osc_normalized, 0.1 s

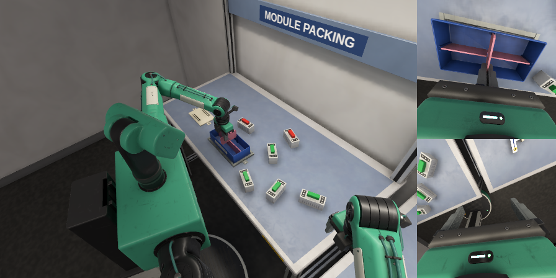R 479 -293 1141, 0 0 -100, 0 -100 0, 110. L 384 413 945, 0 0 -100, 25 -97 0, 2. Base. Camera 164 -424 1844, 11 69 -71, 94 -30 -15

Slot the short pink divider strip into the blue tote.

[0.000, 0.000, 0.000, 0.000, 0.000, 0.000, -1.00, -0.002, -0.003, -0.010, 0.000, 0.000, 0.000, 0.99, 0.000, 0.000, 0.000]
